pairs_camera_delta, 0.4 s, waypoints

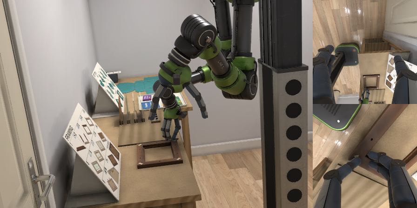R 68 152 1827, -4 99 13, -67 7 -74, 16, tips 0 -17 145, 12 16 147, -12 15 147. L 61 27 1118, 9 96 26, -99 6 10, 126, tips 0 75 145, 12 -74 147, -12 -74 147. Base. Camera 1502, -11 -95 -28

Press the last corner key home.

R: position x=+0 y=+6 z=+2 grip=+1 thumb thumb_x=+0 thumb_y=-1 thumb_z=+0 index index_x=+0 index_y=+0 index_z=+0 middle middle_x=+0 middle_y=+0 middle_z=+0 | L: position x=+0 y=+0 z=+0 | base forward=+0 left=+0 turn_left=+0.0
